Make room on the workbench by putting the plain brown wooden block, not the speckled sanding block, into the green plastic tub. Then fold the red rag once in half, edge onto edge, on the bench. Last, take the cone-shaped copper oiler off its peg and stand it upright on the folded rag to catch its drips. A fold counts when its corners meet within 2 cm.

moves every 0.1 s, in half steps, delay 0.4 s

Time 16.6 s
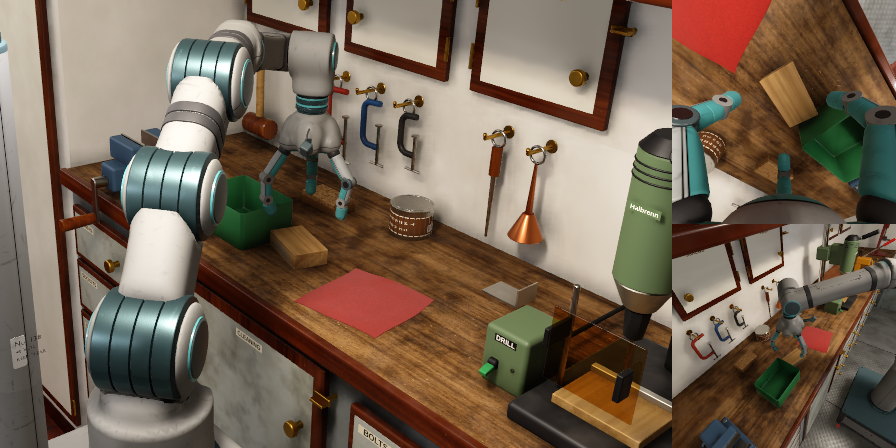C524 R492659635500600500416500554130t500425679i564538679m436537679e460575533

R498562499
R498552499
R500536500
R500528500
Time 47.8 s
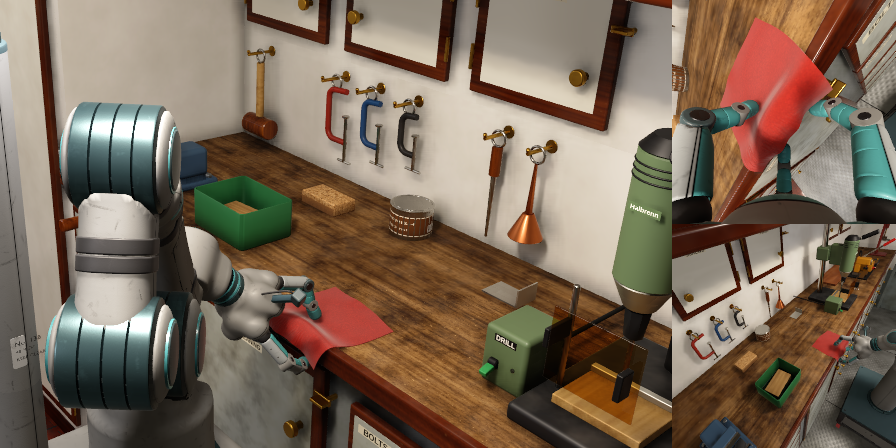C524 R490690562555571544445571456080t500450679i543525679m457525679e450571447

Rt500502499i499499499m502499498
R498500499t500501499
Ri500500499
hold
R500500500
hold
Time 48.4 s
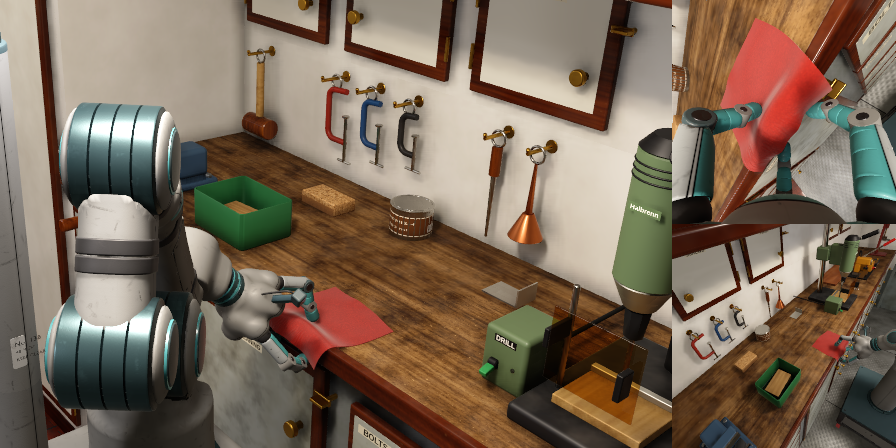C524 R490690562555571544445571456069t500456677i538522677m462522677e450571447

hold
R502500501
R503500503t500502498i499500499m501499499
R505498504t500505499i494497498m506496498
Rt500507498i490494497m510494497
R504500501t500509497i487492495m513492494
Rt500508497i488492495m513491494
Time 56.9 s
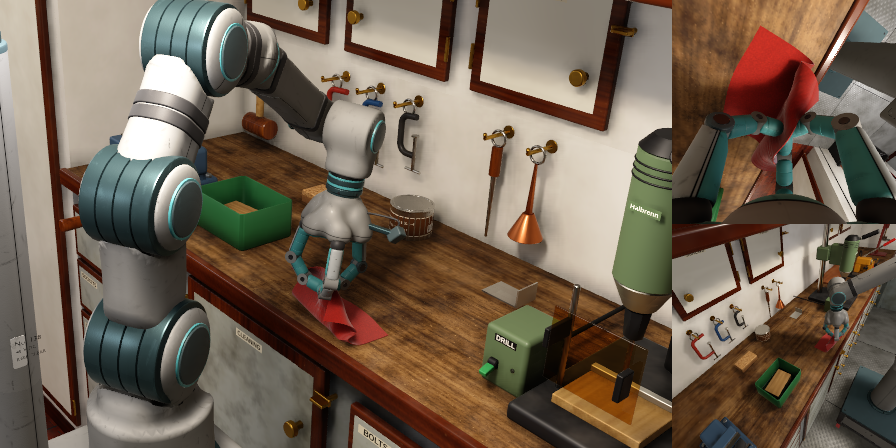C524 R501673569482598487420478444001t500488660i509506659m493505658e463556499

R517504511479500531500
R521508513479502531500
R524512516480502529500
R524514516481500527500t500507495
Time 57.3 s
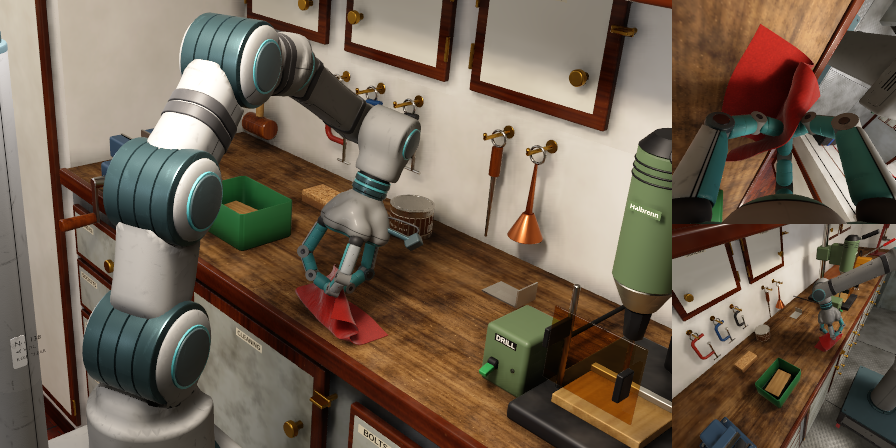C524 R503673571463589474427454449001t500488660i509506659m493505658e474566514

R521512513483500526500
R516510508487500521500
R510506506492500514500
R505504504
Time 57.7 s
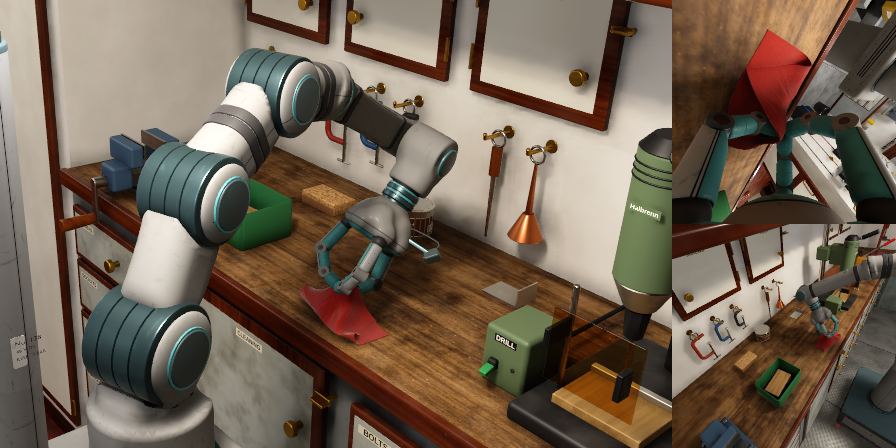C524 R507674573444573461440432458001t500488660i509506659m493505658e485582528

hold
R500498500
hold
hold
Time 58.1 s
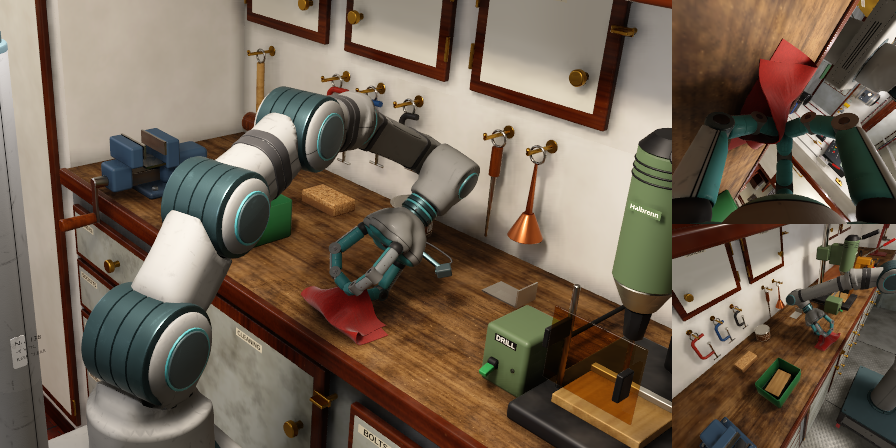C524 R510676575436562455449421464001t500488660i509506659m493505658e491591533

R500500500
hold
hold
R491500496501496496500
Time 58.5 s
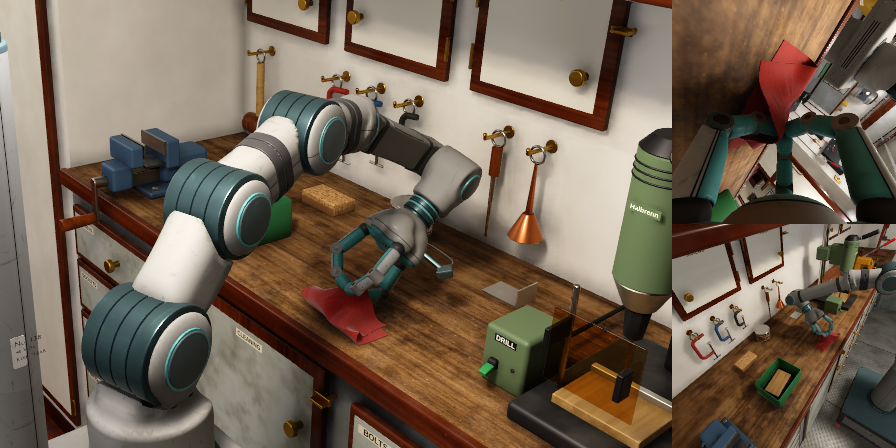C524 R510676575436562455449421464001t500488660i509506659m493505658e491591533

R480504492503492493500
R481510493506492490500
R489518496509496488500
R494520498508498490500
R499520497507498492500
R500512500505500493500
R500504500
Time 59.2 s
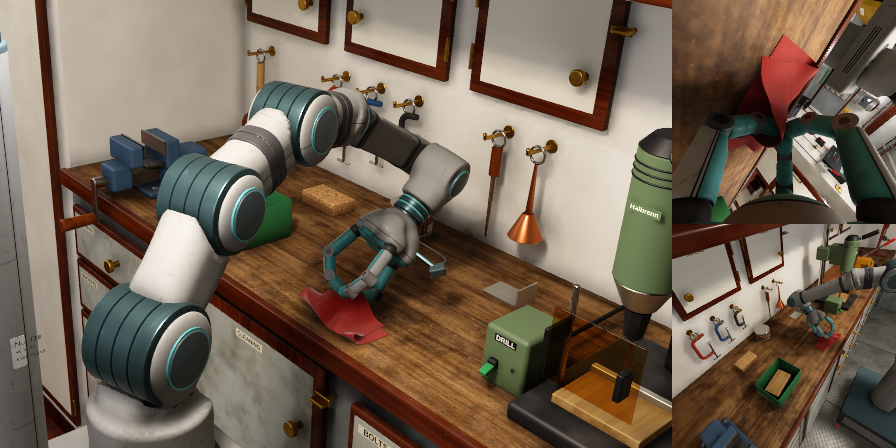C524 R507678574441567455447426459001t500488660i509506659m493505658e486586531

Ri492494494m506495496
hold
hold
R500496500501500498500t500505496i493495495m505496496
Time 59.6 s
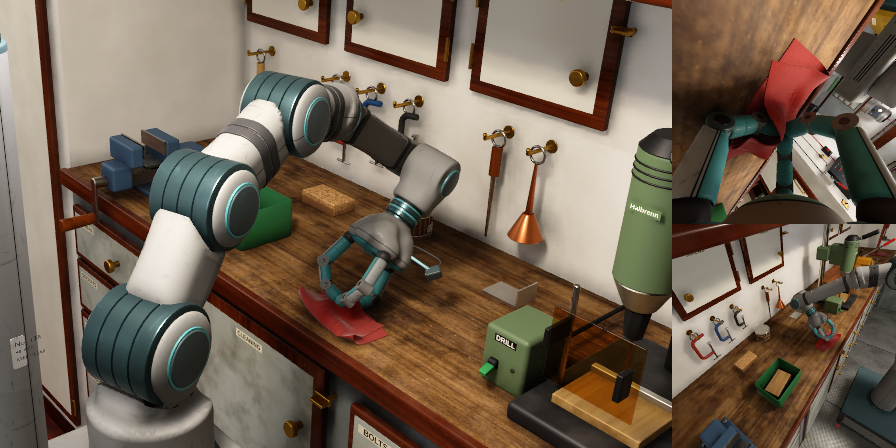C524 R507681574445572457443431456000t500489660i508506659m493505658e485583529

R502488501504500495500t500501498i499498498m500499499
R506484502504500495500t500492500i508503501m491504502
R507486505503500497500t500490500i510505501m488506502
R509492506501500496500t500491501i510505502m488506503
R513494510501500496500i505503501m494503502
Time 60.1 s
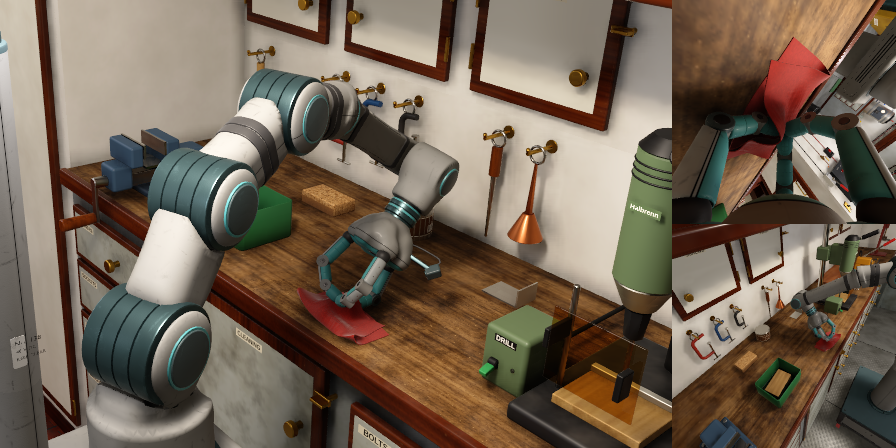C524 R507681574446573458442432455001t500489660i509506659m493505658e484583529

R520496514505500493500t500499500m498501501
R529496518509500488500
R536494523512500485500
R539492526513500484500
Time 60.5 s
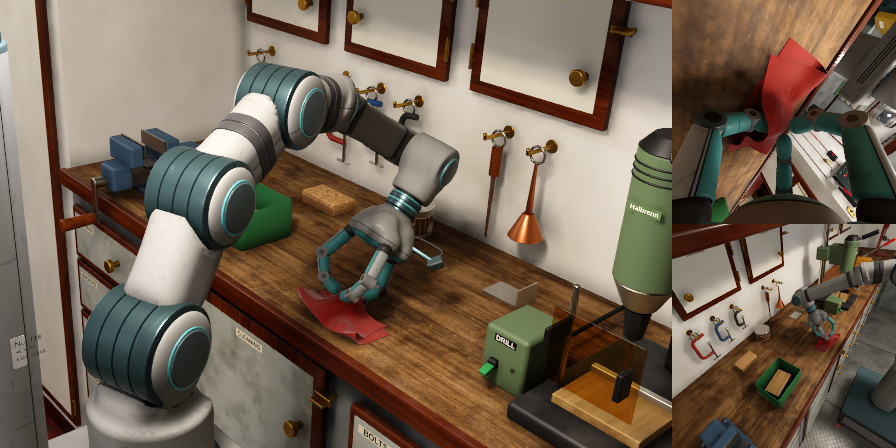C524 R509678575449576460440435453023t500478661i518510661m482511660e484581528

R529480520517500479500
R515462510518500475500
R504446501520500471500
R494440493522500472500
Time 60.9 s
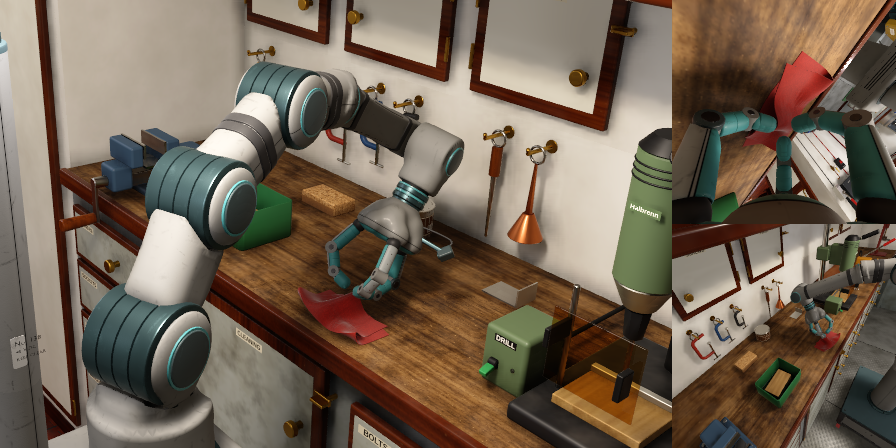C524 R516677580456583466435444449025t500478661i519511661m481511661e484580527

R484436485522500472500
R477436476520500471500e437424410
R469434469519500473500e434426401
R468440461518500477500e439440398
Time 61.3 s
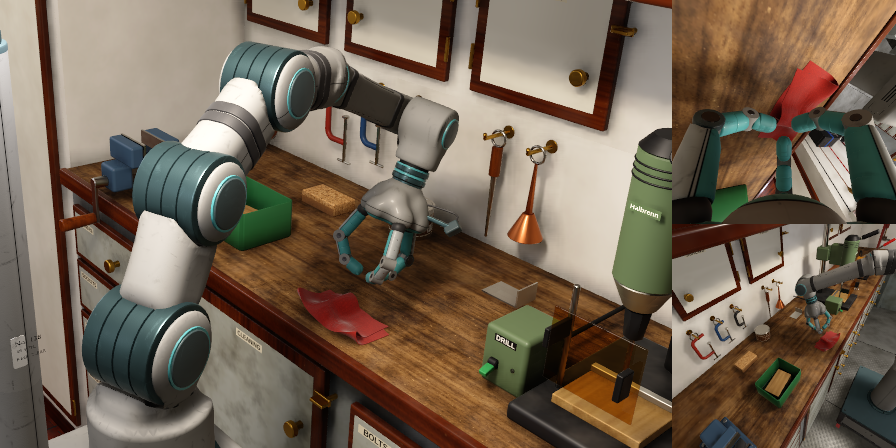C524 R520669582473594479426465443025t500478661i519511661m481511661e475566515

R474456468513500484500
R482474480506500490500
R491488490502500494500
R496494494
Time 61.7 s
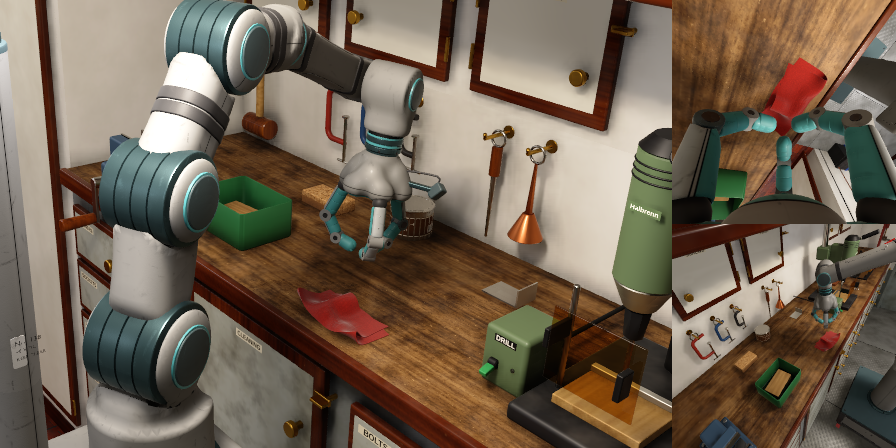C524 R516657578490599493421488439025t500478661i519511661m481511661e465554499

hold
R500498500500500500500
hold
hold
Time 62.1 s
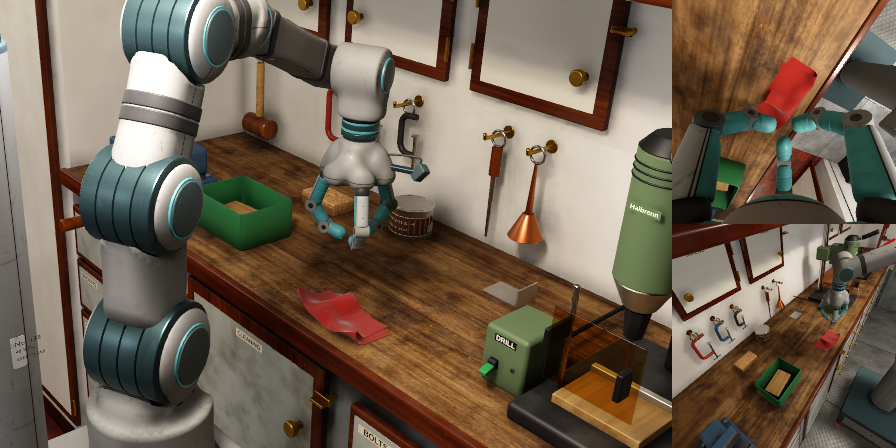C524 R512650573500600500421500439025t500478661i519511661m481511661e458549486

hold
R502512507t500488500i510506500m490506500
R504526512t500485509i521512518m480512518
R507534516t500477518i521512518m479512518
R508536518
R507538520
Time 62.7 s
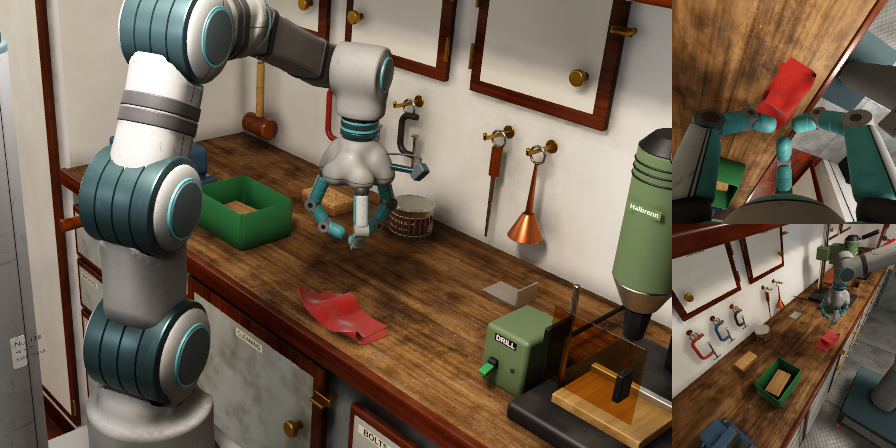C524 R512650573500600500421500439025t500478661i519511661m481511661e458549486

R507536520t500497502
R506536517t500499500
R506538517
R507536520
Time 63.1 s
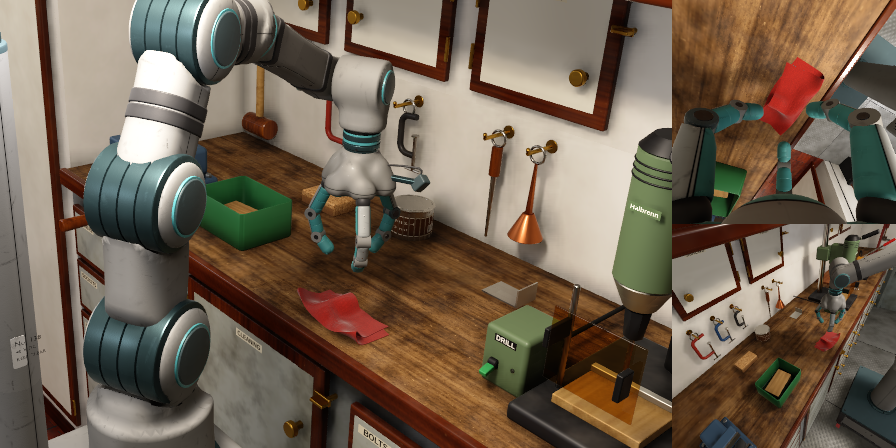C524 R513657577500600500421500439075t500453678i541523678m459524679e460551492

R507534520
R505528515
R503522510
R504512506
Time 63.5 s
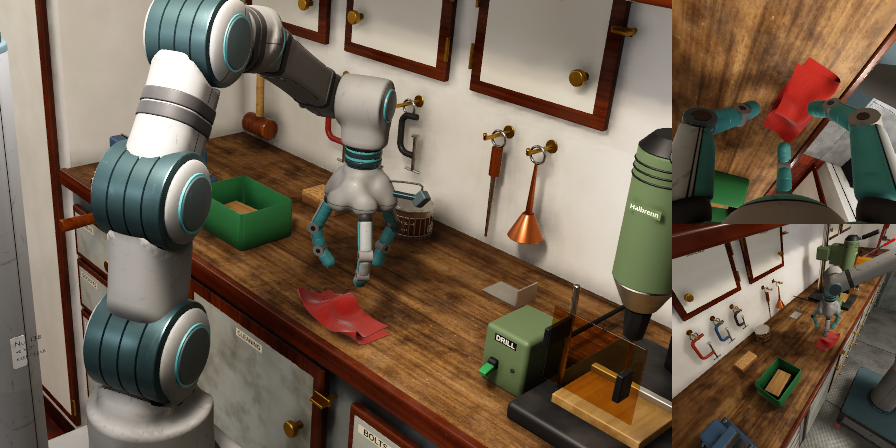C524 R515666581500600500421499439076t500452679i541524679m459524679e463554499

R501506503500502500500
hold
R500500500
hold
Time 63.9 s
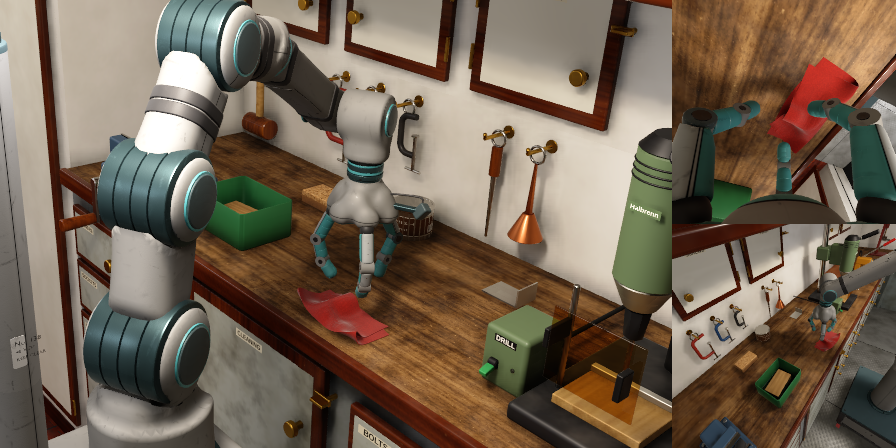C524 R516671584500600500421500439076t500452679i541524679m459524679e464555502

hold
R500516500
R500534500
R498540499
R500534500
R500526500
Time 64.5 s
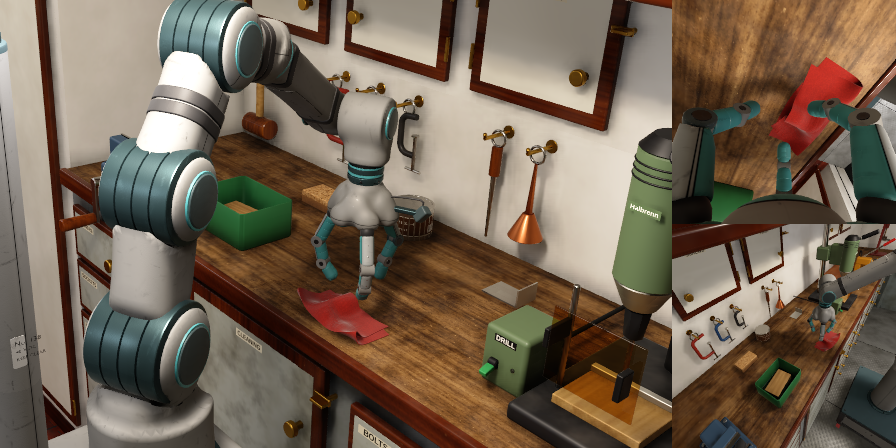C524 R516672584500600500420500439076t500452679i541524679m459524679e465556503

R500518500
R500508500
hold
hold
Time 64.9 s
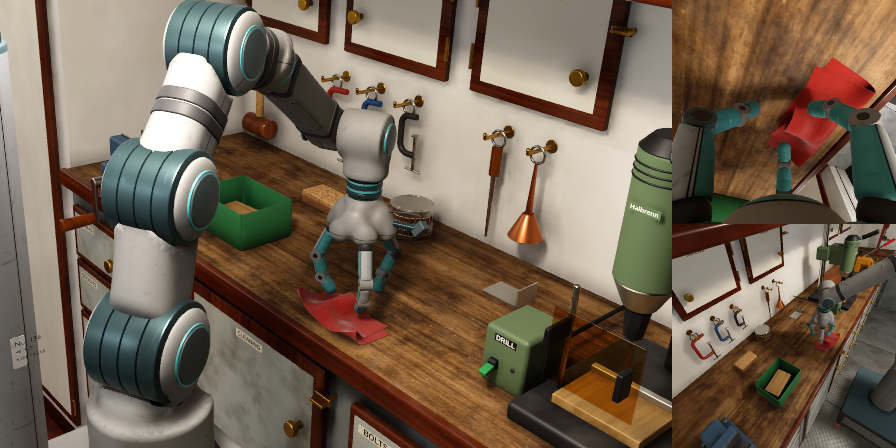C524 R516680584500600499420499439076t500452679i541524679m459524679e466558506

Rt500497500i503502501m497502500
hold
Rt500498500i504502501m497502500
Ri504502501
Rt500497499i507504500m495502500
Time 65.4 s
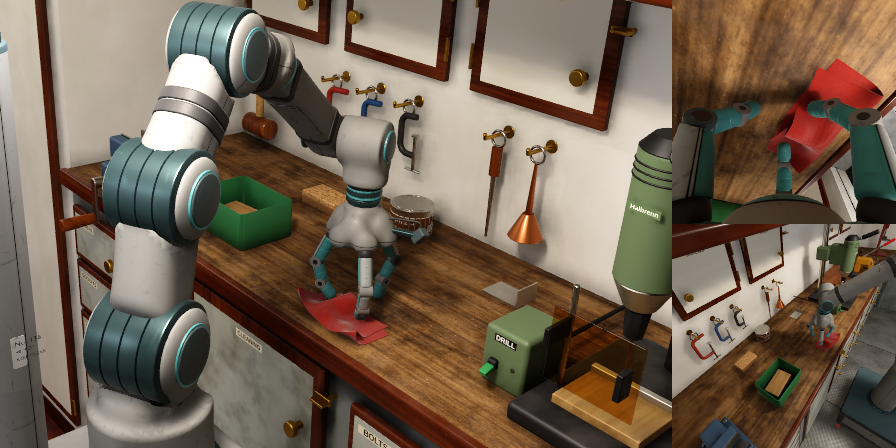C524 R516682584500600499420499439076t500452679i541524678m458524679e466558506

Rt500497499i508504500m495502500
Rt500498500i507504500m496502500
Ri505503501
Rt500497501i507504501m496503501
Rm496503500
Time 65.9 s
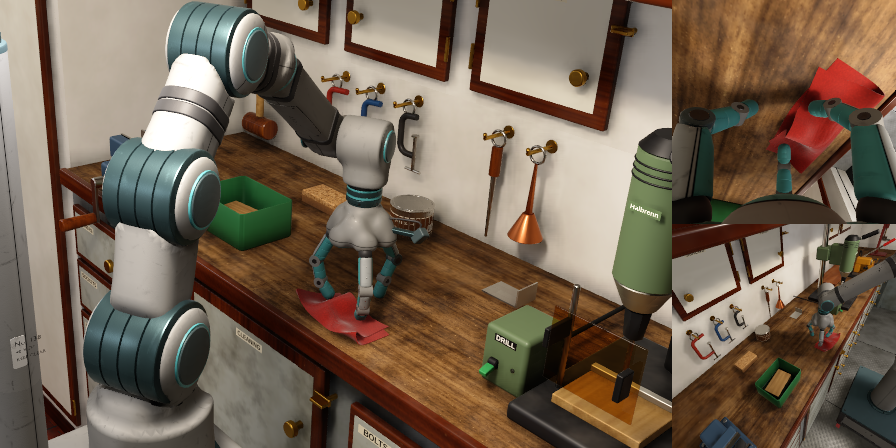C524 R516682584500600500420500439085t500448679i544526679m454526679e466558506

R498502499t500495500i509505500m493504500
Ri507504500
hold
R500502500
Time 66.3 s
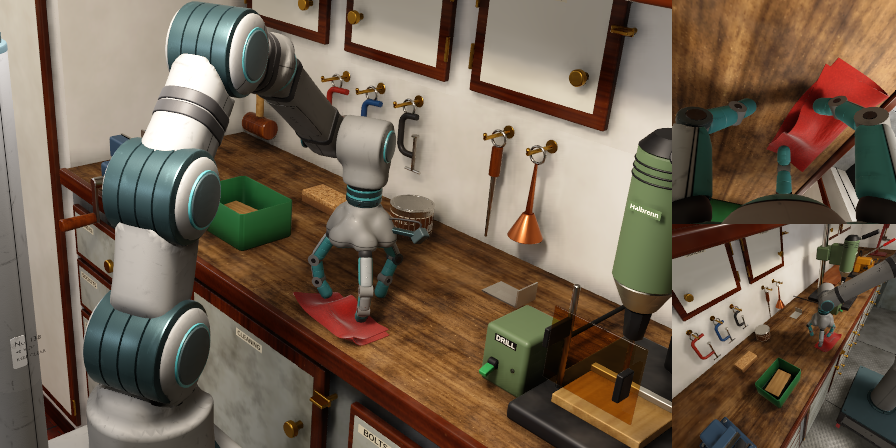C524 R516682584500600500420500439093t500445679i549528679m451528679e466558506

Rt500497500i505502501m496502500
Ri504502501
Rt500495500i506503501m495503501
Rm498501500
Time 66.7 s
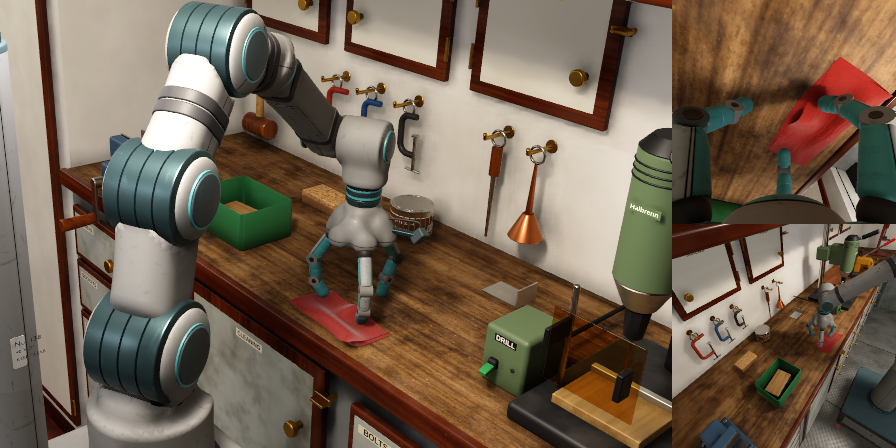C524 R516682584500600499420499439103t500441679i554532678m446531679e466558506

Rt500495500i508504500m498501500
R498502499i507504500m499500500
Rm499500500
Rm501500500
R500502500i502501500m500501500
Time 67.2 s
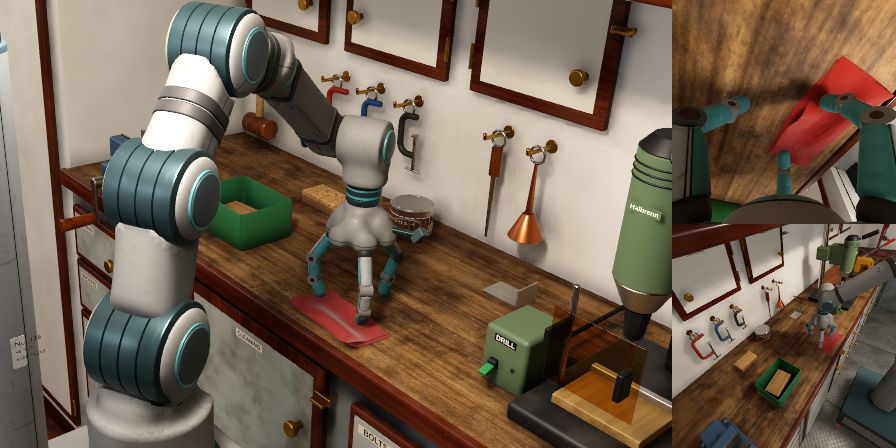C524 R516682584500600499420499440111t500437679i557533679m442533679e466558506

Rm499500500
Ri501500500m499500500
R500492500i500499500
R500474500
R506452502i498499500
R512434507i497499500
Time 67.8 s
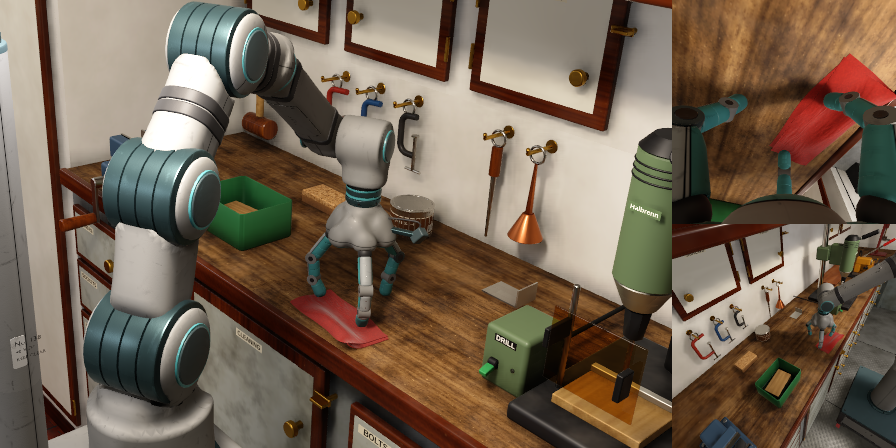C524 R516682584500600499420499439117t500433679i561535679m443534679e466558507

R523428511i497499500
R533428515i498499500
R533440515
R522462511
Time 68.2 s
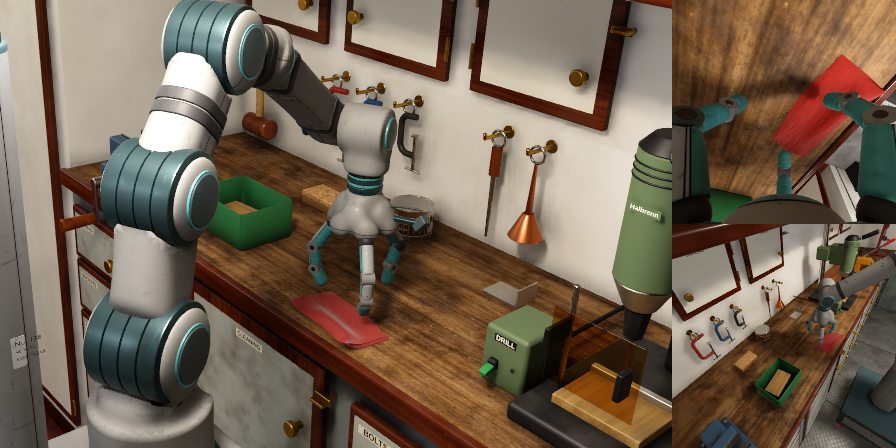C524 R517672585500600500420500439116t500433679i560534679m442533679e465556504

R510478506
R505490504
R504496501
hold
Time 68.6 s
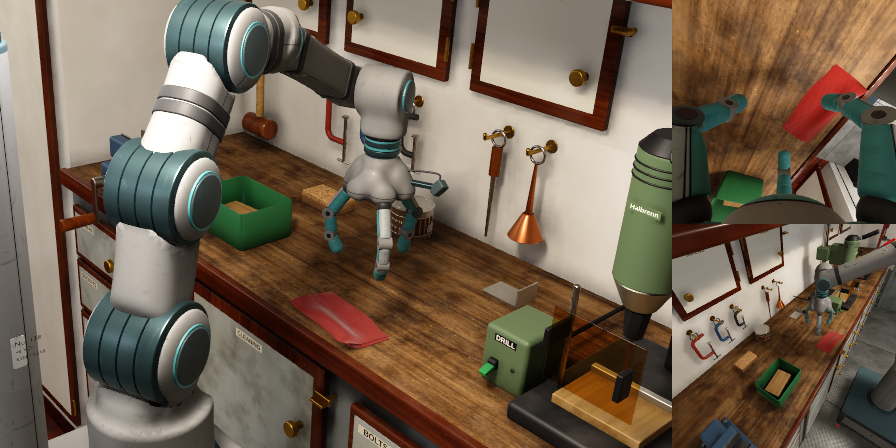C524 R523660588500600500420500439115t500433679i558534679m442533679e466556504

hold
hold
Rt500498501i501501501m498501501
Rt500488502i509505502m490506502
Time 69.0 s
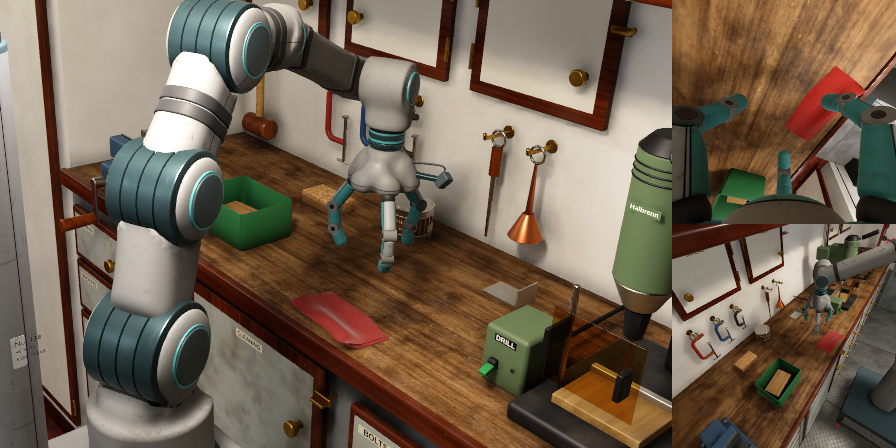C524 R524658589500600500420500439115t500433679i558534679m442533679e467556504

Rt500479503i521512503m479512503
Rt500468500i528516500m472516500
Rt500474498i523513498m478513498
Ri513508497m487508497
Rt500493498
Ri502501499
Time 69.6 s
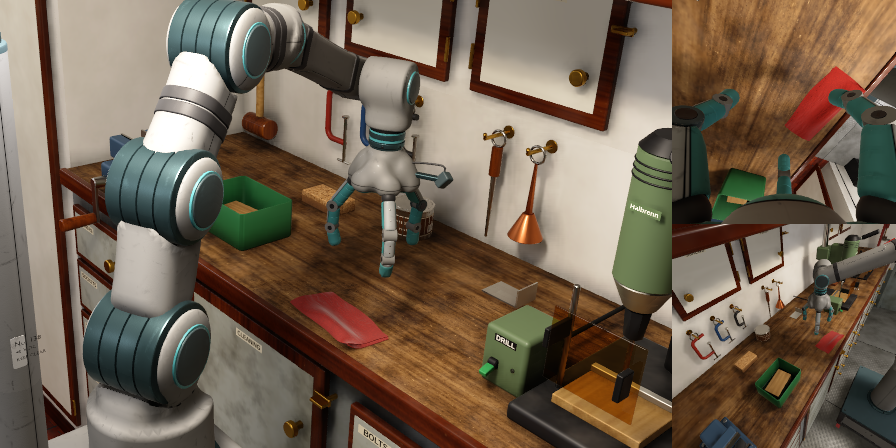C524 R524658589500600500420500439149t500416682i573542682m427542682e467556504

Rt500499499
R504498501503502499500t500513500i490494500m510494500
R509496504507508498500i490494500
R517494507514514497500t500511499i491495499m509495499
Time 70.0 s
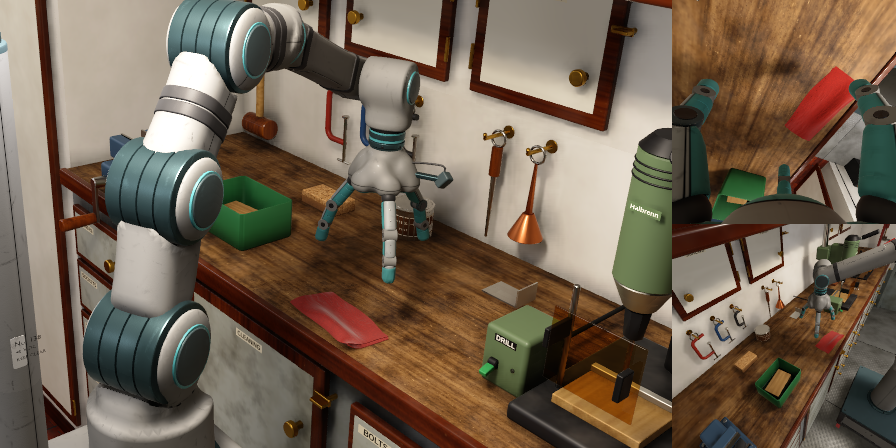C524 R524658589500600500420500439185t500394679i591553679m409553679e467556504

R523492511519520495500t500507499i492495499m508495499
R527488513522524494500t500506500i491495500m509494500
R529490514524526494500t500505500i490494500m510494500
R531490514524526494500t500506500i490494500m510494500
